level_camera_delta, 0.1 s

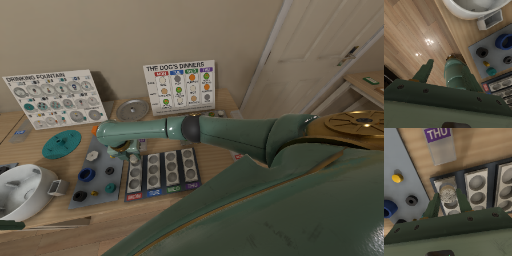R -274 565 246, 0 100 -1, 99 0 16, 39. L -535 477 -40, 0 100 0, 55 0 83, 69. Base. Camera 637, 0 80 60, 100 0 0

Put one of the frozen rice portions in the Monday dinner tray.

R498504498500500500496 L500500500
